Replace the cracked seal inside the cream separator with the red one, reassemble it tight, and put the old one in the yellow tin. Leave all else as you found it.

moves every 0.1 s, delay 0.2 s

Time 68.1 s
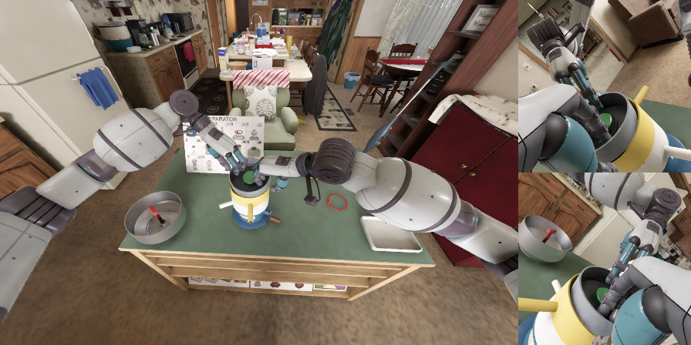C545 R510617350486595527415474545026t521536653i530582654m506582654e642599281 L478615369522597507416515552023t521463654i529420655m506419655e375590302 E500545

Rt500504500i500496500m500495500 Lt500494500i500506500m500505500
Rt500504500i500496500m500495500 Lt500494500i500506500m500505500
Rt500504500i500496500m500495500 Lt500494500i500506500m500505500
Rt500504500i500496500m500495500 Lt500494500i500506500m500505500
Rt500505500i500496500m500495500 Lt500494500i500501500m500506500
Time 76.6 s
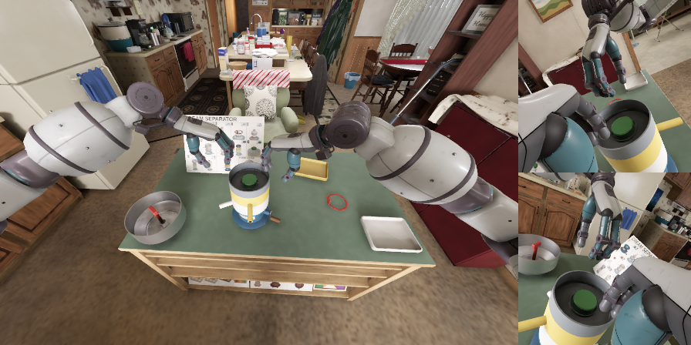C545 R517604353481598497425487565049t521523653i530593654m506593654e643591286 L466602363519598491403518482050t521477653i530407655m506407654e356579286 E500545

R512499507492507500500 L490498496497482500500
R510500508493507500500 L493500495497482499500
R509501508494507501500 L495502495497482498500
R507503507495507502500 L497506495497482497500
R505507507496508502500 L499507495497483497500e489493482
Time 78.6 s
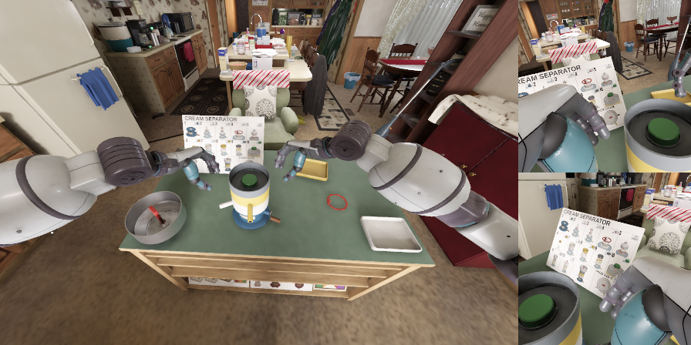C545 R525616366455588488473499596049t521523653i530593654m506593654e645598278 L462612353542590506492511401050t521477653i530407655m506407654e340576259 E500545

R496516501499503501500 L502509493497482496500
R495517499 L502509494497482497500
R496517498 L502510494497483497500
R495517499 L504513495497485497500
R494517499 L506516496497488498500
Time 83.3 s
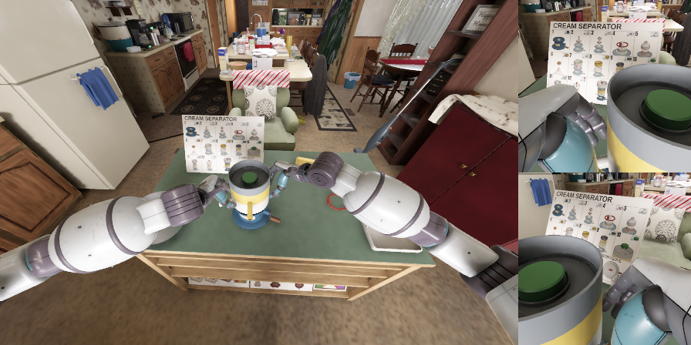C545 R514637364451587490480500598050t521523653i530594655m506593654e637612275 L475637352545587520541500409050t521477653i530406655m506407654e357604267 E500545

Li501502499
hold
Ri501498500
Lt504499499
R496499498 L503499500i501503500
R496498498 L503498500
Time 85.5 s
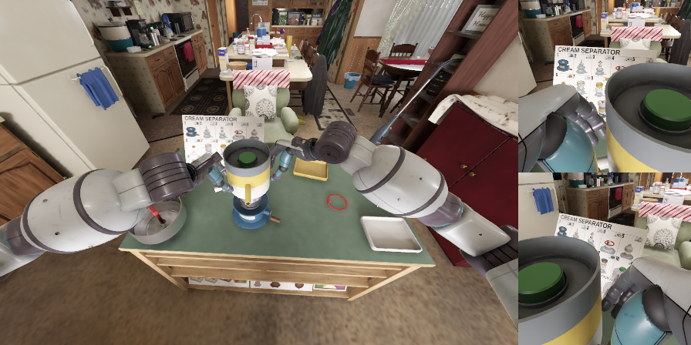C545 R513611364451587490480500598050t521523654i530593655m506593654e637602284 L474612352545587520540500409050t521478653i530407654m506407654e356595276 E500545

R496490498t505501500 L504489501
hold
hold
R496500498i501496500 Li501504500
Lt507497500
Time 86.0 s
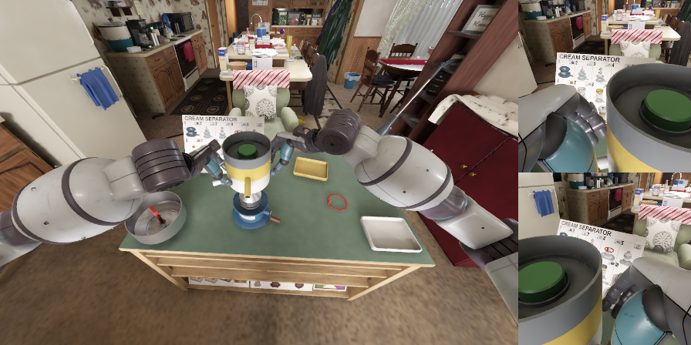C545 R513607364451587490480500598050t521523654i530594655m506593654e637601286 L474606352545587520540500409050t521477653i530407654m506407654e357593278 E500545

hold
Li502504500
R498500498i501496499 L506500500
R501500498 L508500499
R506501496 L514500497
R512501495t505502499 L520501496i501504500
R519500493 L527501495t506496499
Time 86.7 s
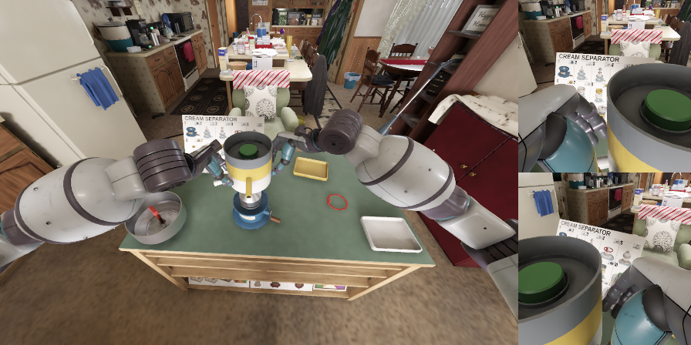C545 R515607364451587490480500598050t521522654i530593655m506593654e639600285 L476606352545587520541500409050t522477653i530407655m506407654e358594279 E500545

R525499493 L533500495
R529500492e525486476 L537499494e532514529
R531503492t505503500 L539499493t506497500i500504499
R532503492 L540499493
R533501491t505503501 L540500493
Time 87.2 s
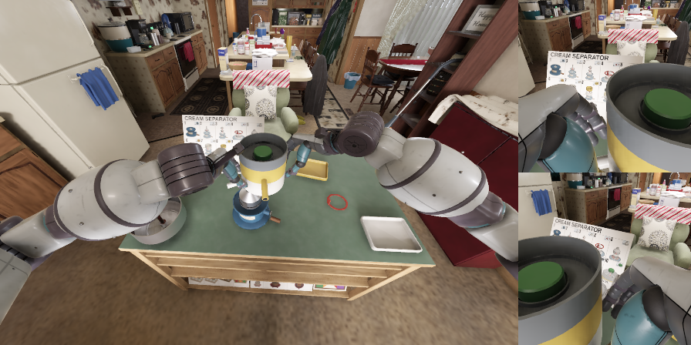C545 R529607362451587490480500598050t521522653i530593654m506593654e649594274 L490606349545587520541500409050t522477653i530407655m506407654e371601291 E500545

R535499491 L541500494i501505499e541512528
R536498491 L542500493e542510527
R536499491t506503500 L542500493e543509526
R534500490 L541501492t505496500e544510523
R532503488 L540502492e543510520
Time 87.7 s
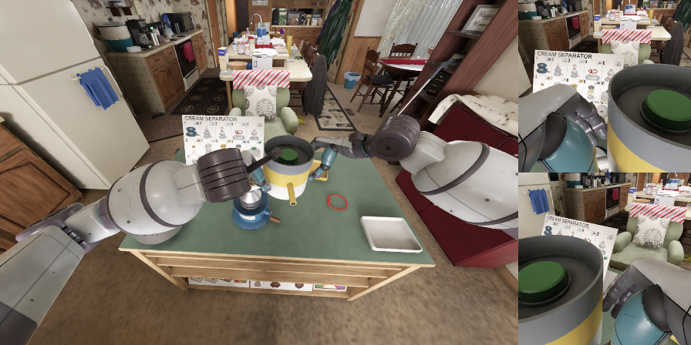C545 R547607358451587490480500598050t521522653i530593654m506593654e661585259 L509607345545587520541500409050t522477653i530407654m506407654e390607303 E500545

R530505487t506503500 L539503492e542509517
R529509487i502497500 L538507492e539509513
R528513489i502496500 L537512492e536510509
R527515490 L536515492i501505500e534512506
R526518490 L535518492t507496501e532512504
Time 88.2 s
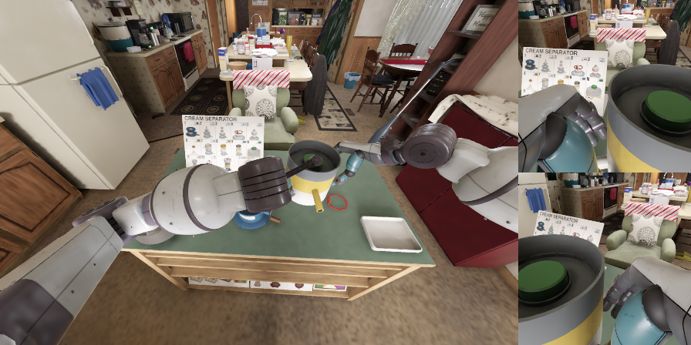C545 R564610353451587490480500598050t521523653i530594655m506593654e669572244 L526609341545587520541500409050t521477653i529407654m506407654e408611310 E500545

R524520489 L534520492e530513502
R523521489 L532522492i502505500e526513500
R520523490 L528525493t507496500e521513497
R516528492i502495500 L523528494e515513494
R511532494 L518531496e509514491
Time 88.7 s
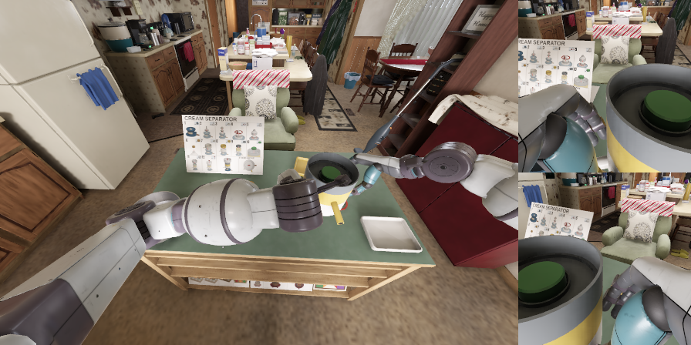C545 R577619350451587490480500598050t521523653i530594655m506593654e672563235 L539618337545587520541500409050t521477654i529407655m506407654e419616311 E500545

R505535495 L513534498e503514489
R502535495i501495499 L510536499t507496499e499513488
R500535496i501494499 L509537500i502505499e497512488
R499535496 L507535500e497511489
R498534496 L505532500e496511489
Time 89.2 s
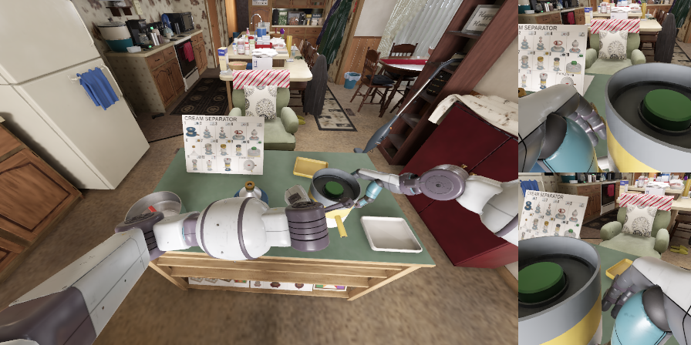C545 R584634348451587490480500598050t522523653i530594655m506593654e673562231 L545635335545587520541500409050t521477654i530407655m506407654e422623307 E500545

R497531496 L504529499e496510490
R497528498 L504526500i501504499e497508491
R495527498 L504525499e498508491
R495525499 L504523500i500504499e499507492
R495523499 L504521501e499506494
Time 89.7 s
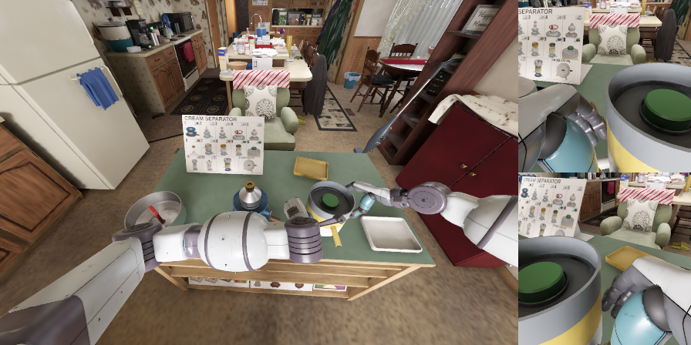C545 R585651347451587490480500598050t522523653i530593655m506593654e671570233 L546651335545587520540500409050t522477653i531407654m506407654e420628301 E500545

R495520498i501494499 L504518501
R496515498 L504514501t506496500
R495510497t505503500 L504509500i501505500
R495505498
L503501501
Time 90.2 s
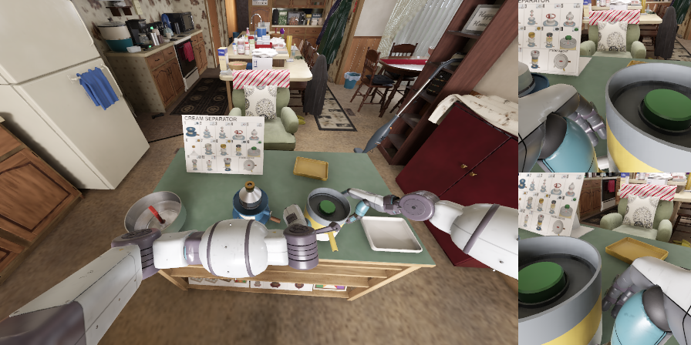C545 R585659347451587490480500598050t522522653i530593654m506593654e670575233 L546659335545587520540500408050t521477653i530407654m506407654e419630298 E500545

Ri501494500
hold
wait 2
R495501498i501494499 L503500501
R495503498 L503501501
R495505498 L503503501
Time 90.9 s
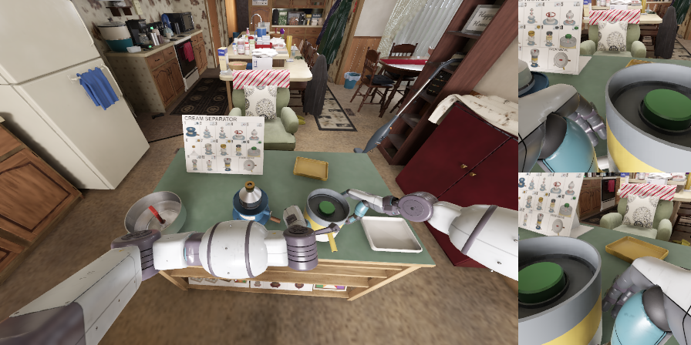C545 R585660348451587490480500598050t521522653i530593655m506593654e670576233 L546660335545587520540500409050t521477653i530407655m506407654e419631297 E500545

R496506499 L503504501
R496505499t505504499 L503505501
R496505499 L503504501
R496504499 L503504501
R496504499 L503503500
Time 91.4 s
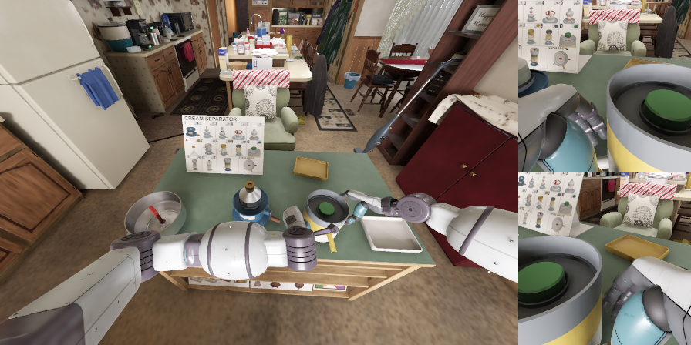C545 R585662348451587490480500598050t522522653i530593655m506593654e670577234 L546662335545587520540500408050t521477653i530407655m506407654e418631296 E500545

Rt504504500i501495499 Lt505496500i500504500
Lt504496500
Ri500496499
Rt504505500
hold
Lt503497500
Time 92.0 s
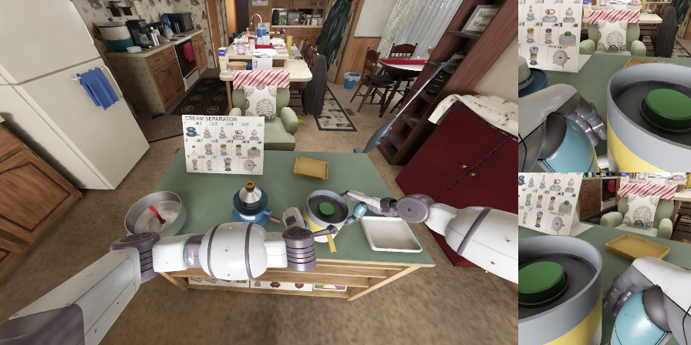C545 R585663348451587490480500598050t521522653i530593654m506593654e669578234 L546663335546587520540500408049t522477653i530407655m506407654e418632296 E500545

hold
R498502500t504505500i501495500 L501502500e501498502
R500502500 L499502499
R503502501 L495501498i501503499
R506501502t503505500i500496500 L492500497t501498500
R508499503t501503500 L490499497
R508498503t499500500i500503500 L491499497t497502500i500497500
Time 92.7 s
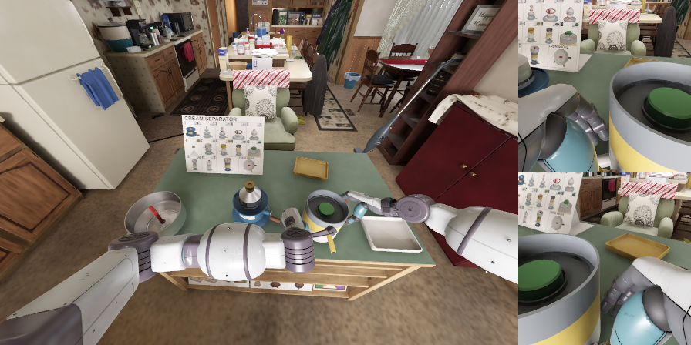C545 R585663348451587490480500598045t524525653i530589654m506593654e669578234 L544663335546587520540500408046t525475653i530410654m506407654e417631296 E500545

R507499502t497497500i500504500 L493499498i499497501
R505500501t497496500 Lt497503500
L499500500
hold
Rt499499500
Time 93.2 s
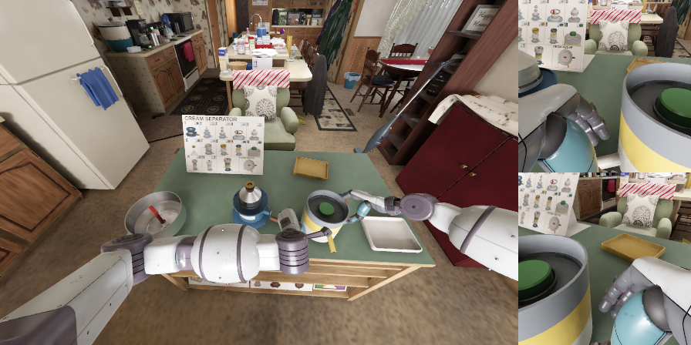C545 R589663349451587490480500598048t522524653i530592654m506593654e670577234 L541662334546587520540500408049t521477653i530408655m506407654e413631295 E500545

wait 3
R501498500t500496500i499504500m500503500 L499494500t500503500i500497500m500497500e499496504
R501496500t500494500i499507500m500506500 L498487499t500506500i500493500m500494500e499494506
R502492500t500494500 L496476499e498492507
R502489500 L494468498e498491508
R504484501 L491458497e498488511
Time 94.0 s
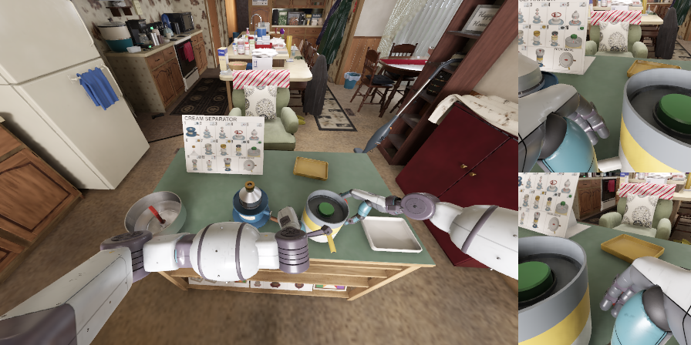C545 R589661349451587490480500598059t521518653i529598654m506598654e670576233 L540658333546587520540500408059t521482653i530402655m506402654e413629297 E500545

R504483501 L490454495500501501500e498486514
R504483501 L489454496500503502500e496483515
R503483501 L487457500500506503500e491479516
R503482501 L484464505499510505500e482473515
R503483501 L481471508499514507500e474469514
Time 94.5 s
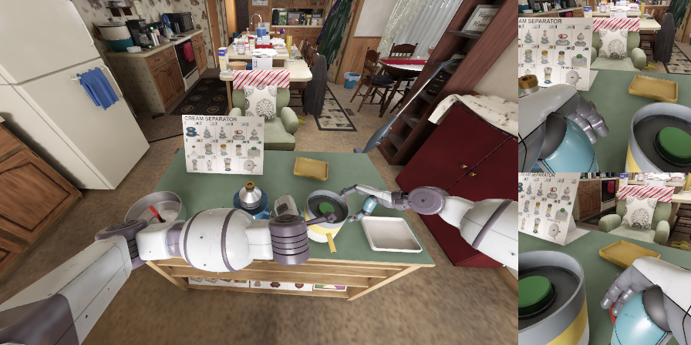C545 R591653350451587490480500598062t521517653i529599654m506599654e671571233 L535636332545587519537501407062t521483653i530401655m506401654e410621303 E500545

R503482502 L479474511500517508500e468465511
R503483502 L478477511500518508500e466464508
R504482502 L478476513499518508500e466462507
R504483501 L478477513499518509500e467461505
R504484501 L479477513499519509500e469462503
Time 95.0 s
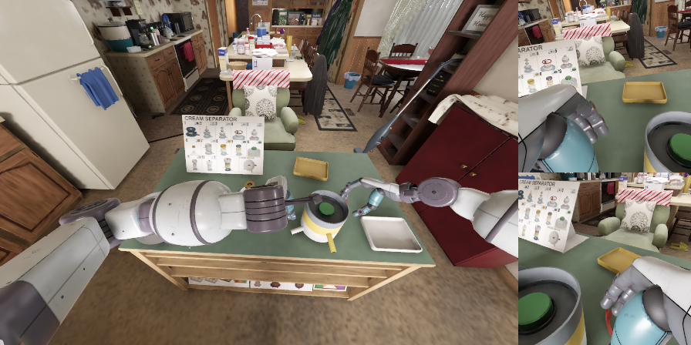C545 R593644350451587490480500598062t521517653i529599654m506599654e673566232 L525623336536593507510504401062t521483653i530401655m506401654e396605309 E500545

R503484502 L479477513499519508500e471463501
R503485502500500500500 L480478511499518508500e474465500
R502485503 L480478510500518508500e476467499
R501486505501499498500 L482480510500519507500e479470498
R498490505501498497500 L484486510500519506500e480476495
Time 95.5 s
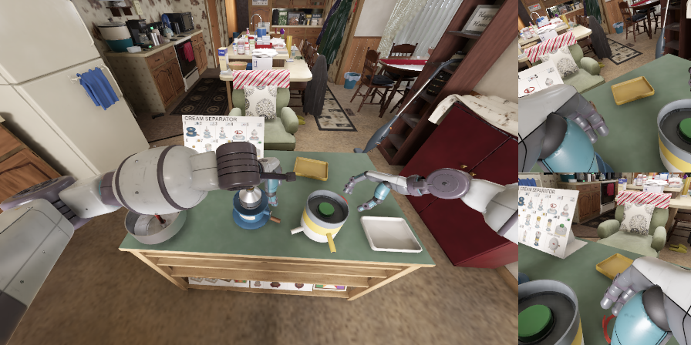C545 R594636351451587490480500598062t521517653i529599654m506599654e673562231 L514612342522597497477502403062t521483653i530401655m506401654e383587310 E500545

R496490507502497496500 L488489510501519504500e482482493
R495491508502497495500 L490493509502519502500e484486492
R495494507502496494500 L491499507502520501500
R495492508502496494500 L492501507502520501500
R496491508502497495500 L493500508502520501500
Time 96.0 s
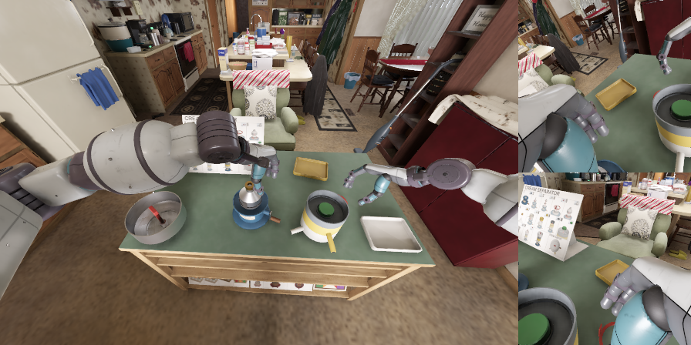C545 R593632354458590490475499597062t521517653i529599654m506599654e672564233 L507607345513599494446502416062t521483653i530401655m506401654e374577306 E500545

R496492508502497495500 L493501508502520501500
R496492508502497494500 L493501508502520501500
R495491508502496494500 L493501508502519501500
R495492508502496494500 L492501507502519501500
R496492507502497495500 L492501507501520501500
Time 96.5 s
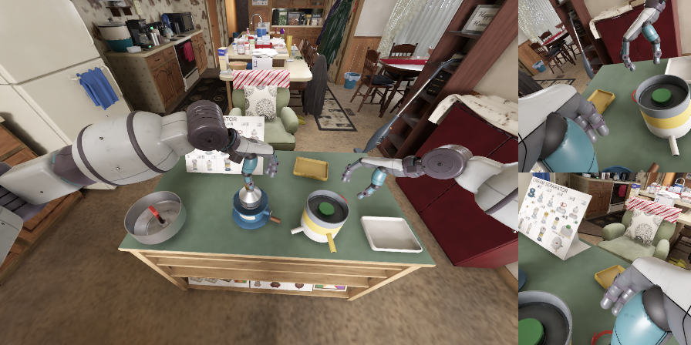C545 R591628358468594491469498595062t521517653i529599654m506599654e671569238 L504607349508599494420503440062t521483653i530401655m506401654e370574304 E500545

R496493507502497495500 L492500507502520501500
R496493508503497494500 L493500506502520501500e501495502
R496493509503496494500 L492501506502520501500
R495492508502496495500 L492501506502520502500
R495493508502497495500 L492502507502520502500
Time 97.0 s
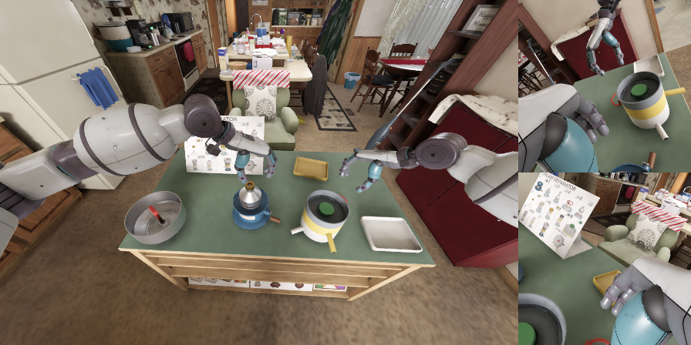C545 R590624362477597494463497593062t521517653i529599654m506599654e669573243 L500608353505600496404503471062t521483653i530401655m506401654e370573304 E500545

R494493507502497494500 L492501508502520502500
R494493507502496494500 L492501507502520501500
R495493507502496494500 L493500507502519501500
R496493507502497495500 L494501506502519501500
R496494507502497495500 L495501505501520502500
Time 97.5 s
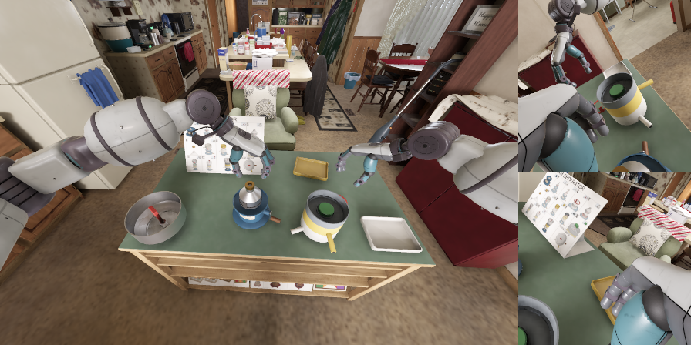C545 R587621366487599496457498590062t521517653i529599654m506599654e667576249 L496608356502600499400502505062t521483653i530401655m506401654e373574307 E500545

R496494508502497495500 L497503503500520502500e513498511
R496494508502496494500 L498502502500520501500
R495493508502496495500 L499503500500520500500
R494494507502496495500 L500504500500520500500
R491496508502496497500 L500504500500520501500
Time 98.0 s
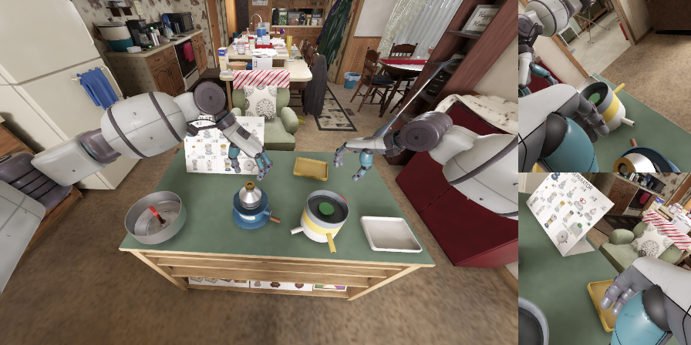C545 R586618370496600499452499588062t521517653i529599654m506599654e664579255 L494610358501600500408501539062t521483653i530401655m506401654e379574312 E500545

R488497508501496498500 L501503500500520501500
R487500508500495499500 L501503500500520501500
R486500509500495499500 L501503501500520501500e518497513
R486500509500495500500 L500503501500520501500e518496512
R485499508500495500500 L500502501500520501500e518496512
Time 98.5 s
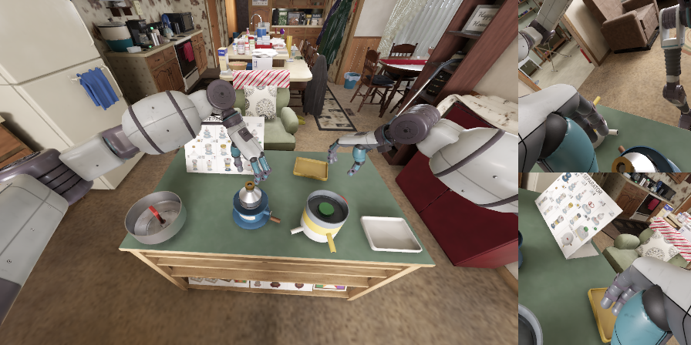C545 R580616374500600500445500584062t521517653i529599654m506599654e660582262 L494611358501600500427500569062t521483653i530401655m506401654e388575317 E500545

R486499508500495500500 L500502500500520501500e518498511
R485501508500495500500 L500504500500520501500e518498511
R485501509500495500500 L500503501500520501500
R485500509500495500500 L500503501500520501500
R485500509500495500500e491503514 L500503500500520501500e514485511
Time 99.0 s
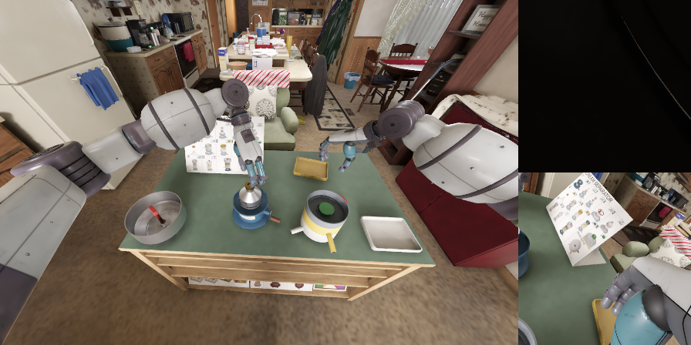C545 R573616379500600500438500579062t521517653i529599654m506599654e655586270 L494613358501600500455500590062t521483653i530401655m506401654e396574322 E500545

R484501509500495500500 L500504500500520501500e511472512
R484499509501495500500 L500502501500520500500e510463512
R484499508500495501500 L500503500500520500500e511465511
R486499509500496501500 L499502500500519500500e512464510
R485500509500495500500 L499503500500519501500e513465509
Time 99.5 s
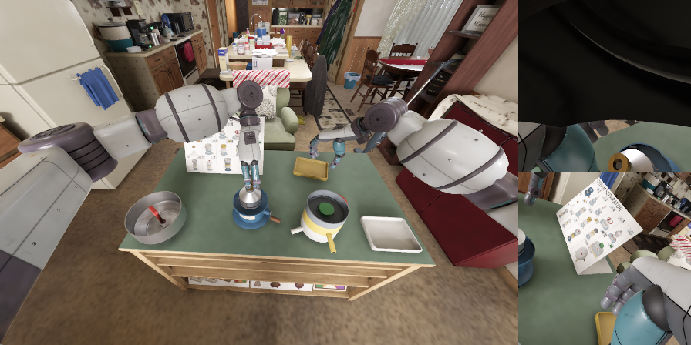C545 R566617383500600500432500573062t521517653i529599654m506599654e651588276 L494614358501600500486500599062t521483653i530401655m506401654e401565327 E500545

R486501509501495500500 L500503501500520501500e515468509
R485501508500495500500 L500503500500520500500e515473508
R487502507500496500500 L500502500500518500500e514475506
R489499507500496500500 L500500501501516500500e513475504
R492500504 L500501501500512501500e511480503
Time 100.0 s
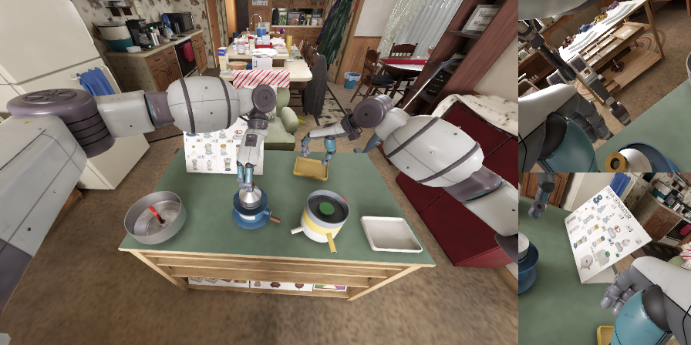C545 R558616387500600500426500567062t521517653i529599654m506599654e644590284 L493616358501600500523500597062t521483653i530401655m506401654e409547331 E500545

R494500503500498500500 L500502500500508501500e508486503
Le504492501
L500500500
hold
hold
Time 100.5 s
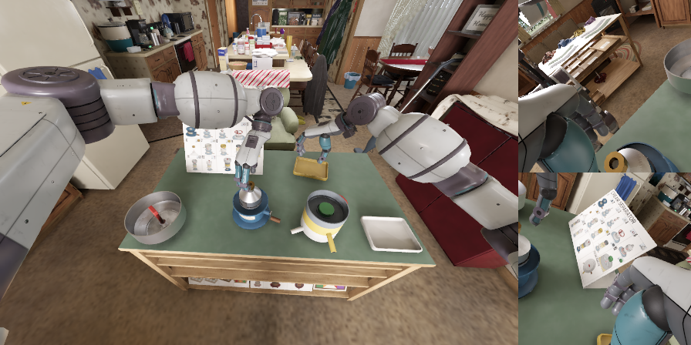C545 R555617389500600500424500565062t521517653i529599654m506599654e642591287 L493616359500600500535500594062t521483653i530401655m506401654e412541333 E500545

hold
L500501501
L500504500
L500508499
L500510499
